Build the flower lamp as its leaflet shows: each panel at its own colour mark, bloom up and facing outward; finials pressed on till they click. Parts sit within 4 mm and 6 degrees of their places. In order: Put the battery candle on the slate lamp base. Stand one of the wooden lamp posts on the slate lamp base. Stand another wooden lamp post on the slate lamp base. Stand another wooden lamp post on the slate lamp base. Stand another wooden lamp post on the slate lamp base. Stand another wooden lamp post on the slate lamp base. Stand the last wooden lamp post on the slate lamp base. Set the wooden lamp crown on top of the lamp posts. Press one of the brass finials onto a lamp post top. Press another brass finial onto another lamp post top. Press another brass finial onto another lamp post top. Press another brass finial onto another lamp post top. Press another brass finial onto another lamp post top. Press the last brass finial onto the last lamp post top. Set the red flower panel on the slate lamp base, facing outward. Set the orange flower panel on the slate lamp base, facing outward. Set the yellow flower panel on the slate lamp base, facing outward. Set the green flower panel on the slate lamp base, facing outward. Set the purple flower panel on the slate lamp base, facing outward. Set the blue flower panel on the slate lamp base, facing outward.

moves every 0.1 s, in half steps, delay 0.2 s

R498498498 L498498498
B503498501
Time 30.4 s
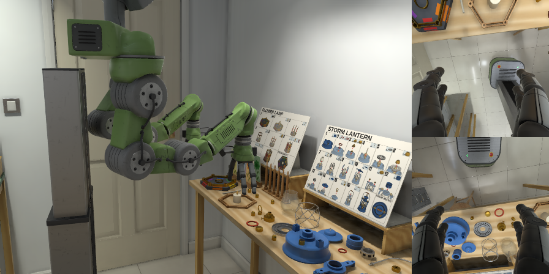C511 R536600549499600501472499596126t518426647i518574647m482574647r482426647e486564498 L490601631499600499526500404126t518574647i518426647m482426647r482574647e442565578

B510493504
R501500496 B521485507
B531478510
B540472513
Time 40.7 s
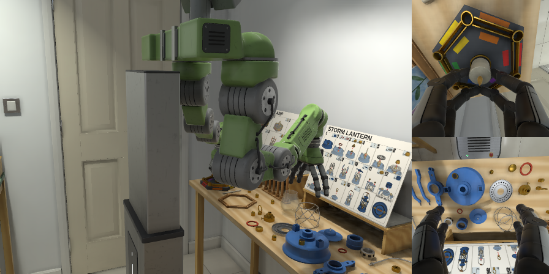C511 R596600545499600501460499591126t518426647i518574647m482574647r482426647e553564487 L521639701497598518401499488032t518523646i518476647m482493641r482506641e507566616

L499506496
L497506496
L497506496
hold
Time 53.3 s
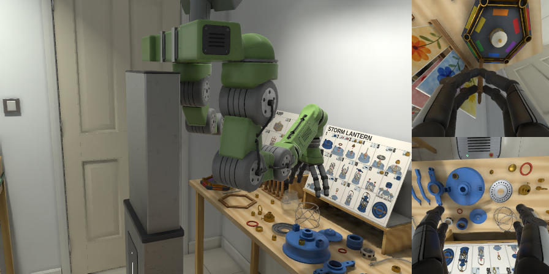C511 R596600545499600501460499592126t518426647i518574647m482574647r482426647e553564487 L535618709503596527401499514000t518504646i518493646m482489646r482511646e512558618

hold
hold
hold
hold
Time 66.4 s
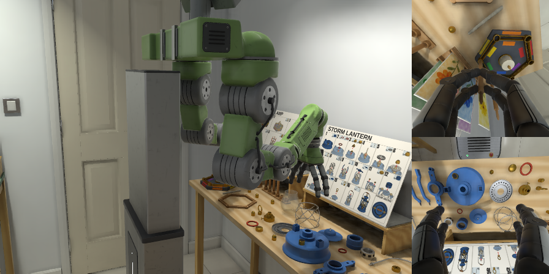C511 R596600545499600501460499592126t518426647i518574647m482574647r482426647e552564487 L542619690502596527401498514000t518505646i518494646m482491646r482513646e513567602

Lt500491495i500514493m500515493
Lt500497498i500507496m500508496r500490496
Lt500508500i500495499m500497499r500500499
Lt500514501i500487501m500490500r500507500
Lt500513501i500487502m500490501r500508501
Lm500492501r500507501
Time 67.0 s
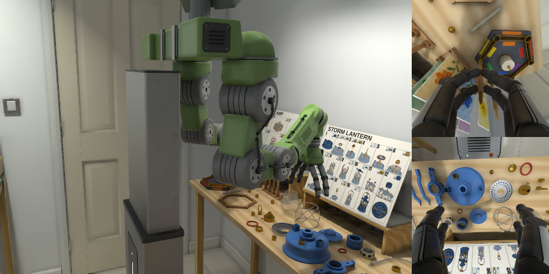C511 R596600545499600501460499592126t518426647i518574647m482574647r482426647e552564487 L542619690502596527401498514007t518512646i518489645m482487646r482514646e513567602

Li500496500m500497500r500503500
hold
L500492498
L500472498e503494506
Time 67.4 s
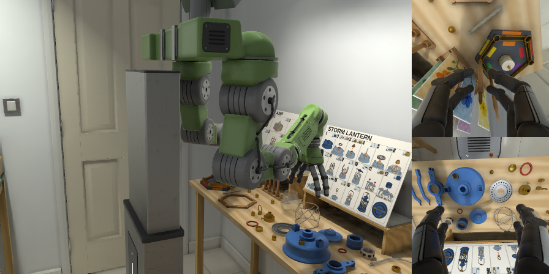C511 R596600545499600501460499592126t518426647i518574647m482574647r482426647e552564487 L542619690502596527401498514023t518520647i518481647m482480646r482520647e513567602

L502452498e503488506
L501440496e506480509
L506442489500502500500e507482505
L520458476500510500500
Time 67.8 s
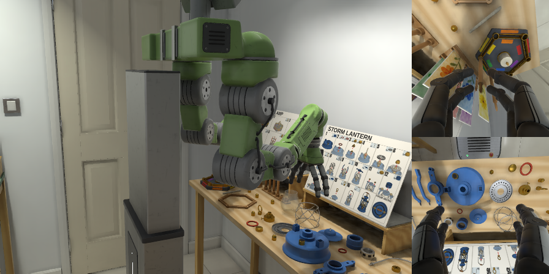C511 R596600545499600501460499592126t518426647i518574647m482574647r482426647e552563487 L543611690502596527401498514024t518520647i518480646m482480646r482520646e514565603

L537478459498516500500
L555488446498520498500
L570494435500522498500
L577496432500522500500
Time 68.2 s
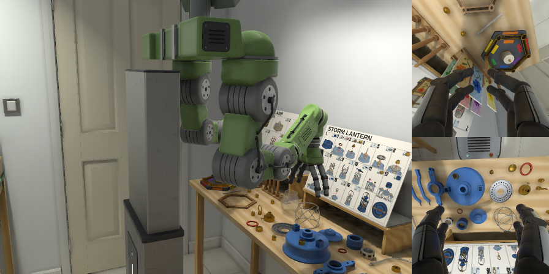C511 R596600545499600501460499592126t518426647i518574647m482574647r482426647e552563487 L551605683505596526403499524024t518520647i518480646m482480646r482520646e516564599

L579498431500520500500
L579500431498520500500
L577504432498522500500
L579504431500522498500
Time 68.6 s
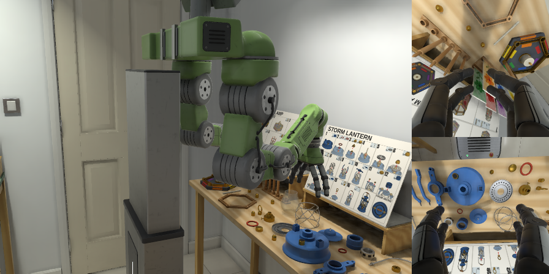C511 R596600545499600501460499592126t518426647i518574647m482574647r482426647e552563487 L568605669509596525408498539024t518520647i518480646m482480646r482520646e521566592

L577504432500520498500
L570506437500522498500
L558510447498522498500
L538520463498516500500
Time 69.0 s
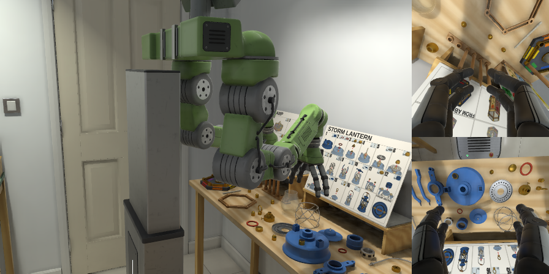C511 R596600545499600501460499591126t518426647i518574647m482574647r482426647e552563487 L585607656513596524415499553024t518520647i518480646m482480646r482520646e526567586

L521524480500510500500
L507516491
hold
hold
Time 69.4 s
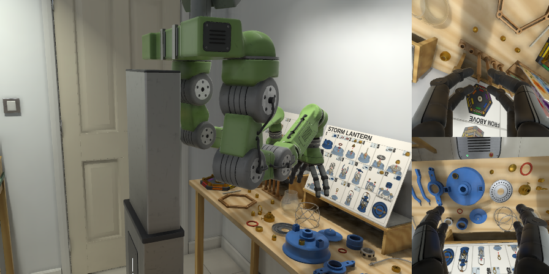C511 R596600545499600501460499591126t518426647i518574647m482574647r482426647e552563487 L590611651515596522420499560024t518520647i518480646m482480646r482520646e527568584

L498500498t500499500
L501514496t500498500i500502500m500501500r500498500
L503530495t500494498i500507498m500507498r500493498
L504538497t500499500i500501500m500501500r500499500
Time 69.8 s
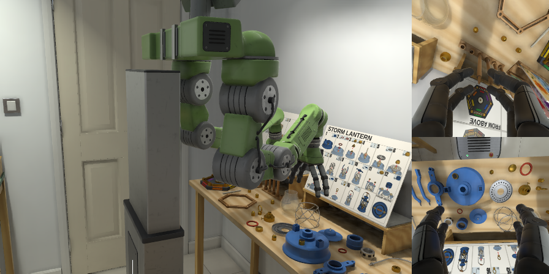C511 R596600545499600501460499591126t518426647i518574647m482574647r482426647e552563487 L591612651515596522420499560022t518519647i518480646m482480646r482520646e527569584

L502536500t500495498i500506498m500506498r500494498
L499530496t500502501i500498501m500499501r500501501
L497522496t500502501
L497512494
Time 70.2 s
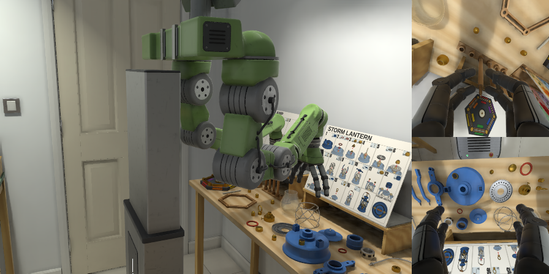C511 R596600545499600501460499592126t518426647i518574647m482574647r482426647e552563487 L591620651515597522420499560014t518515646i518485645m482485645r482515645e527571584

L499502496
hold
hold
hold
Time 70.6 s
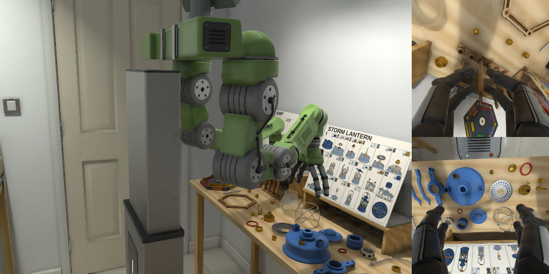C511 R596600545499600501460499592126t518426647i518574647m482574647r482426647e552563487 L591622651515596522420499560019t518517647i518482646m482483646r482517646e527572584

hold
Lt500495500i500504500m500504500r500495500
hold
Lt500494500i500505500m500504500r500495500
Lt500495500i500505500m500504500r500495500
Lt500495500i500505500m500505500r500495500
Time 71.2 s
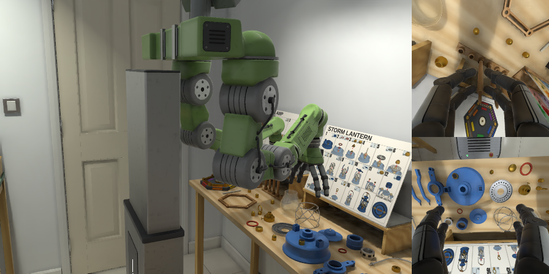C511 R596600545499600501460499592126t518426647i518574647m482574647r482426647e552563487 L591622651515596522420499560010t518512647i518486646m482486646r482513647e527572584

Lt500495500i500505500m500499500r500500499
Lt500495500i500505500m500499500r500500499
Li500505500
Lt500498499i500502499m500504499r500497499
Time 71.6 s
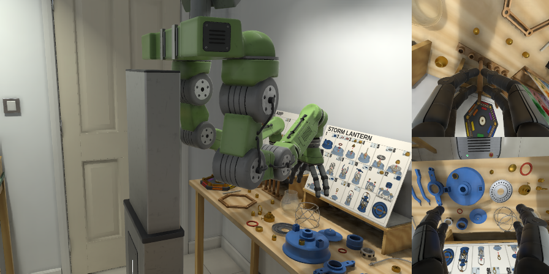C511 R596600545499600501460499592126t518426647i518574647m482574647r482426647e552563487 L591622651515596522420499560000t518506647i518492647m482486647r482513647e527572584

Lt500495497i500507496m500510496r500491497
Lt500491495i500513493m500515494r500486494
Lt500489494i500516492m500517492r500483492
hold
Lr500484493
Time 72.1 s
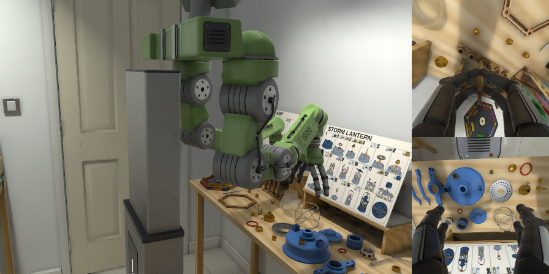C511 R596600545499600501460499592126t518426647i518574647m482574647r482426647e552563487 L591622651515596522420499560000t518504646i518493646m482488646r482511646e527572584

L498486498m500516493
L498468498
L494454499500498498500
L485452497
L467452498500494500500
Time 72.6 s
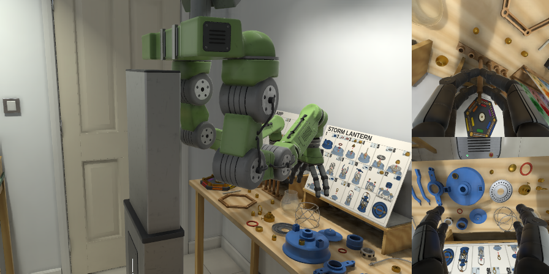C511 R596600545499600501460499592126t518426647i518574647m482574647r482426647e552563487 L591618651515596522420499560000t518504646i518493646m482488646r482511646e527570584

L443452502500490500500
L425454515500486500500e471500499
L412464534500484502500e469502509
L408478553498484502500
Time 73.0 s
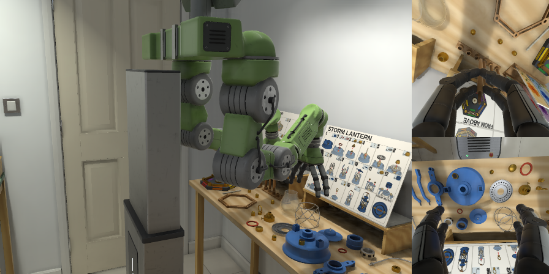C511 R596600545499600501460499591126t518426647i518574647m482574647r482426647e552563487 L582608651515596523417500555000t518504646i518493646m482488646r482511646e522570583

R500498498 L406488565498486500500
L407496571500486500500
L410498575500484502500
L413496574500484502500
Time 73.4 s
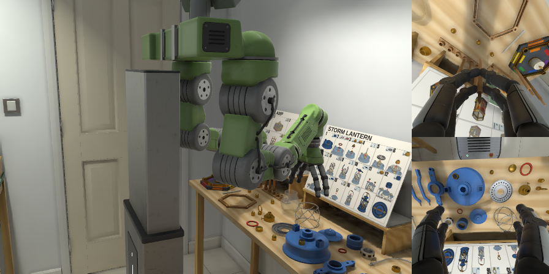C511 R596600545499600501460499592126t518426647i518574647m482574647r482426647e553563487 L563604663513596524411500546000t518504646i518493646m482488646r482511646e515569588

L413494572502486502500
L413494572502486500500
L413492572502484500500
L415492572502484502500
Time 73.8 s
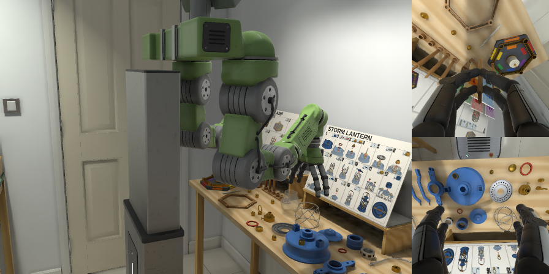C511 R596600545499600501460499592126t518426647i518574647m482574647r482426647e552563487 L544604679509596525407500536000t518504646i518493646m482488646r482511646e510566597

L415494570502486502500
L419498569502486500500
L424504574502486500500
L435516572502486502500
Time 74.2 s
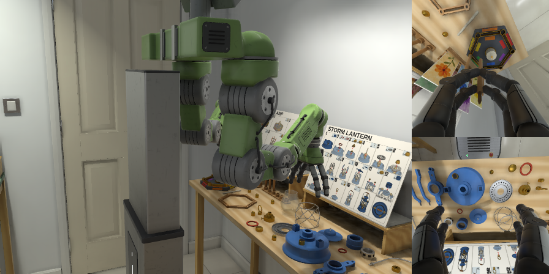C511 R596600545499600501460499591126t518426647i518574647m482574647r482426647e552564487 L526603695507597525403500526000t518504646i518493646m482488646r482511646e505561607

L456528562502486502500
L476536547502488500500
L491538528
L498528511502496502500
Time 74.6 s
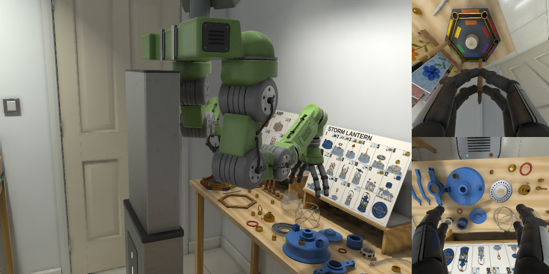C511 R596600545499600501460499592126t518426647i518574647m482574647r482426647e552564487 L514608710504597525401500516000t518504646i518493646m482488646r482511646e502555618

L500512500
L502500498
hold
hold
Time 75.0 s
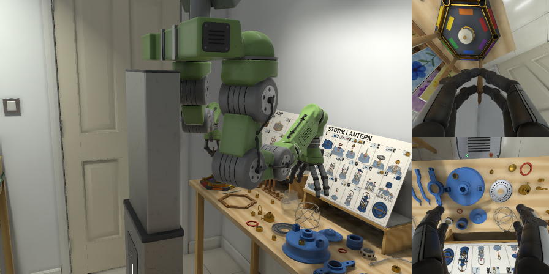C511 R596600545499600501460499592126t518426647i518574647m482574647r482426647e552564487 L513613713503597526401499513000t518504646i518493646m482488646r482511646e502555620

hold
hold
L502498498
hold
hold
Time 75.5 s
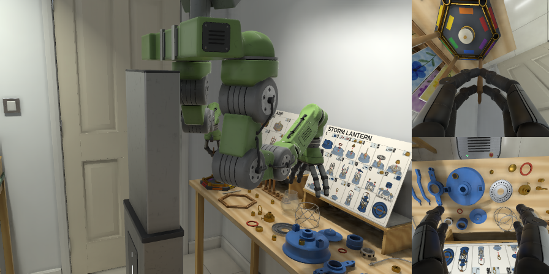C511 R596600545499600501460499591126t518426647i518574647m482574647r482426647e552563487 L514614713503597526401499513000t518504646i518493646m482488646r482511646e502555620

hold
L497496494
L497496492
L499500492
L501504494
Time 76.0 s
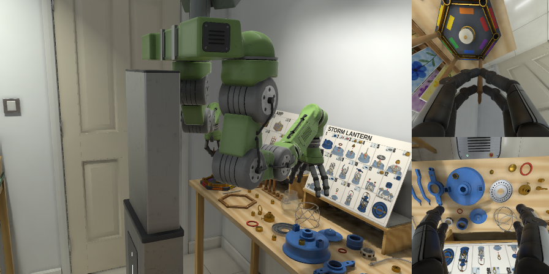C511 R596600545499600501460499592126t518426647i518574647m482574647r482426647e552563487 L514613713503597526401499513000t518504646i518493646m482488646r482511646e502555619

L501508496
L499508496
L499508496
L497508496
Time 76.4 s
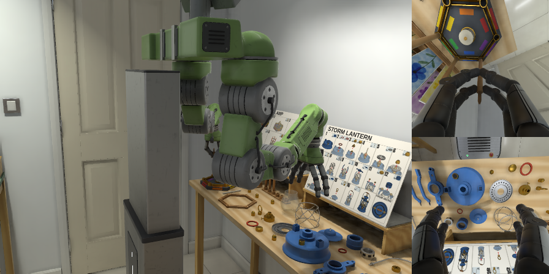C511 R596600545499600501460499592126t518426647i518574647m482574647r482426647e552563487 L514615712503597526401499513000t518504646i518493646m482488646r482511646e502556619

L497508496
L499508496
L499508496
L499508496
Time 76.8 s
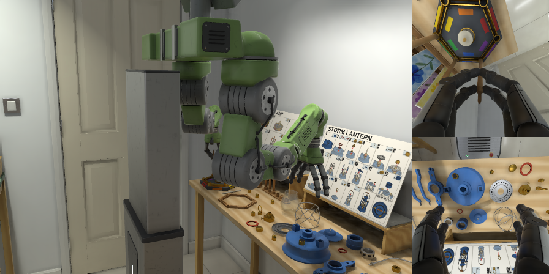C511 R596600545499600501460499592126t518426647i518574647m482574647r482426647e552563487 L514617712503597526401499513000t518504646i518493646m482488646r482511646e502557619

L499504496
L499500496
hold
hold
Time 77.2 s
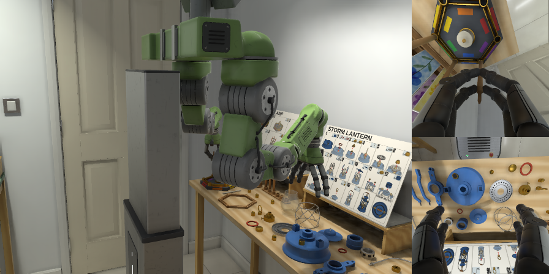C511 R596600545499600501460499592126t518426647i518574647m482574647r482426647e552563487 L514619712503597526401499513000t518504646i518493646m482488646r482511646e502557619

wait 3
L497496496
hold
hold
L499498496
Lt500491495i500514493
Lt500497497i500508495m500510495r500490495
Lt500507500i500496499m500500499r500501499
Lt500514501i500487501m500493501r500508501
Lt500513501i500487502m500492501r500509501
Lm500492501r500508501
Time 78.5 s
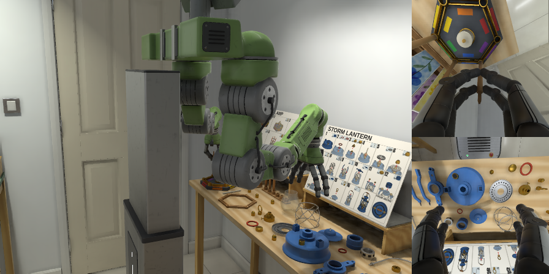C511 R596600545499600501460499592126t518426647i518574647m482574647r482426647e552563487 L514619712503597526401499513001t518509645i518492645m482487646r482512646e502557619

Lm500496500r500504500
Lm500499500r500501500
L499494496
L499474496
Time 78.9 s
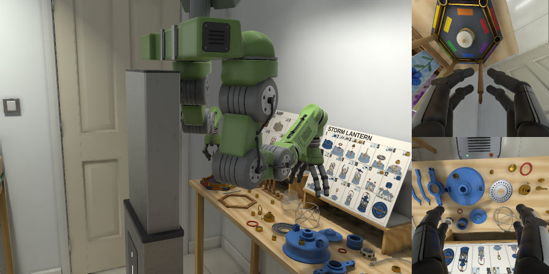C511 R596600545499600501460499592126t518426647i518574647m482574647r482426647e552563487 L514619712503597526401499513023t518519646i518481647m482479647r482520646e502557619

L502452498
L503438495
L508440488500502500500
L524458475500508500500
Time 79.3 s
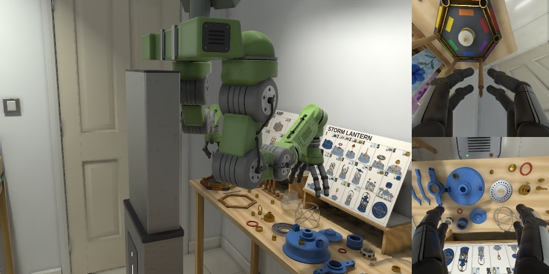C511 R596600545499600501460499592126t518426647i518574647m482574647r482426647e552563487 L514613712503596526401499513023t518520646i518480647m482480647r482520646e502555619

L546480461500514498500
L566494448500516500500e524528465
L580498437500514500500e531532458
L588500432500514500500e533528458
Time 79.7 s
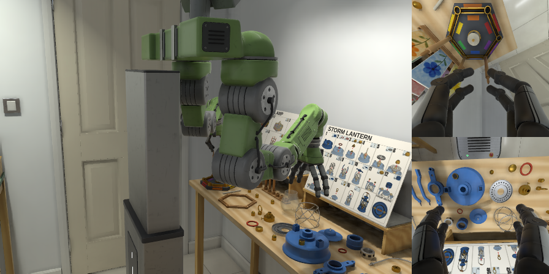C511 R596600545499600501460499592126t518426647i518574647m482574647r482426647e553564487 L521605707505596527402500520023t518520646i518480647m482480647r482520646e505558613

L590502432498516500500e532522462
L586504434498518500500
L584502437498518498500
L586500436500518498500
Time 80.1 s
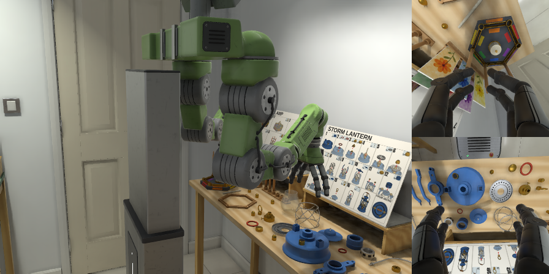C511 R596600545499600501460499592126t518426647i518574647m482574647r482426647e552563487 L540606693507596526405499531023t518520646i518480647m482480647r482520646e512564604

L590500434500518500500
L590500434500516500500
L592500433498516498500
L588500432498516498500
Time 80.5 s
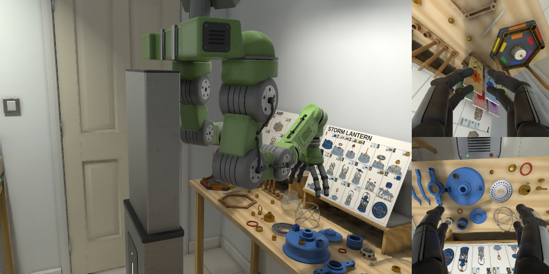C511 R596600545499600501460499591126t518426647i518574647m482574647r482426647e552563487 L559606680511596525410499543023t518520646i518480647m482480647r482520646e518566597

L586500432500516500500
L580502435500516500500
L571504443500516498500
L548512459500512498500
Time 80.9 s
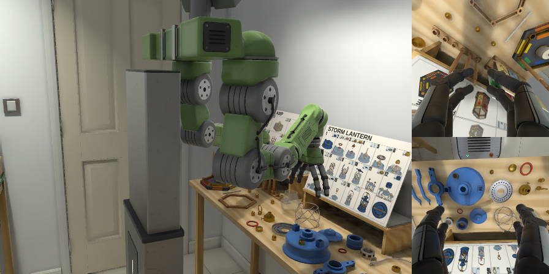C511 R596600545499600501460499592126t518426647i518574647m482574647r482426647e552563487 L578607666513596523415499553023t518520646i518480647m482480647r482520646e525566591

L524518475500508500500
L508514488
hold
hold
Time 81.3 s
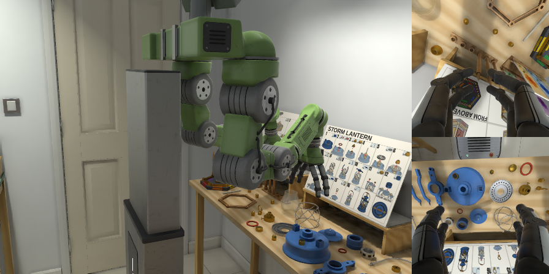C511 R596600545499600501460499591126t518426647i518574647m482574647r482426647e552563487 L587610659515596522420499560023t518520646i518480647m482480647r482520646e527567589

hold
L499516496t500498500i500502500m500503500r500497500
L499534494i500504499m500504499r500496499
L497540494t500494498i500510497m500510497r500491497
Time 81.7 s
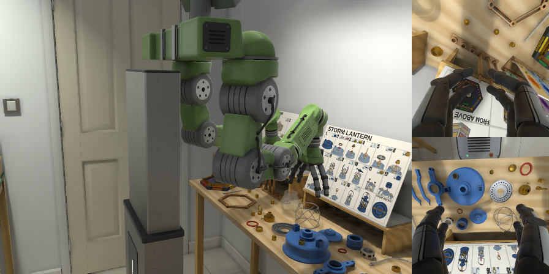C511 R596600545499600501460499591126t518426647i518574647m482574647r482426647e552563487 L588611659515596522420499560023t518520646i518480647m482480647r482520646e527567589

L497538496t500499500i500502500m500502500r500498500
L498532498500500498500t500501501i500498501m500498501r500502501
L498524498
L500512498
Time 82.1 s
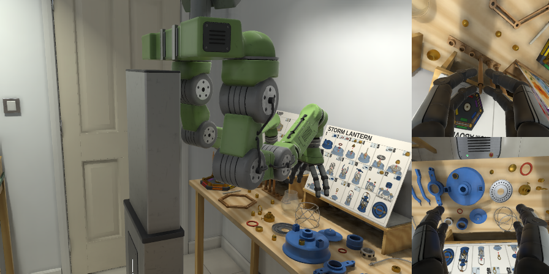C511 R596600545499600501460499592126t518426647i518574647m482574647r482426647e552563487 L587620658515596522420499560014t518516646i518486646m482486646r482515645e526571588

hold
L499498496
hold
Lt500497500i500502500m500503500r500498500
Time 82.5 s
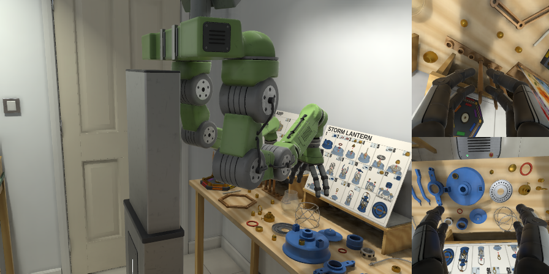C511 R596600545499600501460499592126t518426647i518574647m482574647r482426647e552563487 L587622658516596522420500560018t518518647i518483646m482483646r482517646e526571588

Lt500495500i500505500m500505500r500496500
Lt500495500
Lt500495500i500505500m500505500r500496500
Lt500495500i500505500m500505500r500496500
Lt500495500i500505500m500502500r500499500
